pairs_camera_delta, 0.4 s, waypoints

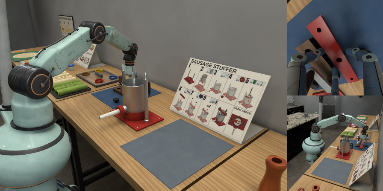R -92 -52 1482, -3 93 35, 93 16 -34, 64, tips 0 -40 146, 35 20 146, -35 20 146. Base. Camera 566, -3 -92 -40

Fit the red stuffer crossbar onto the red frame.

position x=+4 y=-2 z=+3 rotation rx=+0.0 ry=+0.0 rz=-0.1 grip=-1 thumb thumb_x=+0 thumb_y=+1 thumb_z=+0 index index_x=+0 index_y=+0 index_z=+0 middle middle_x=+2 middle_y=+0 middle_z=-1 | base forward=+0 left=+0 turn_left=+0.0
